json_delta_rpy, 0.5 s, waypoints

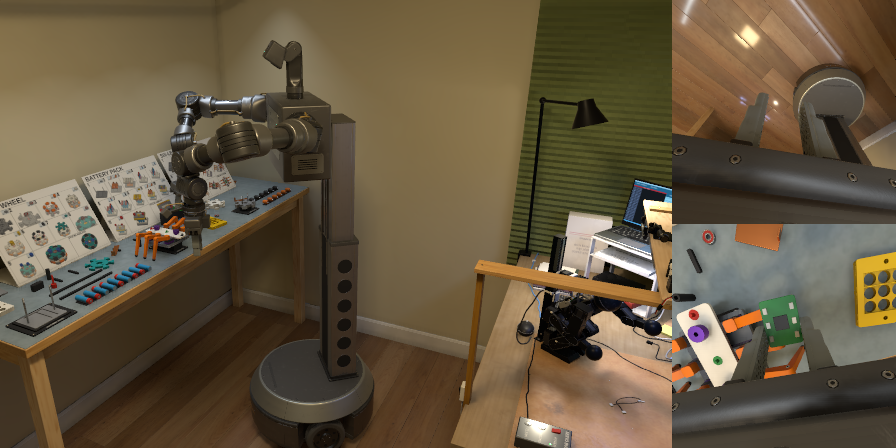R 498 -247 141, 19 -22 -96, -74 -67 0, 35. L 447 372 200, 0 0 -100, -17 -98 0, 34. Base. Camera 444 2007 900, -25 -90 -36, -96 26 0

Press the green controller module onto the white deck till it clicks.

{"right": {"position": {"x": 55.5, "y": 114.1, "z": -28.0}, "rotation": {"roll": -0.1, "pitch": -0.2, "yaw": 7.2}, "grip": 0.00}, "left": {"position": {"x": -0.6, "y": -0.6, "z": 0.2}, "rotation": {"roll": -0.1, "pitch": 0.1, "yaw": 0.0}}, "base": {"forward": -0.1, "left": 0.0, "turn_left": 0.0}}
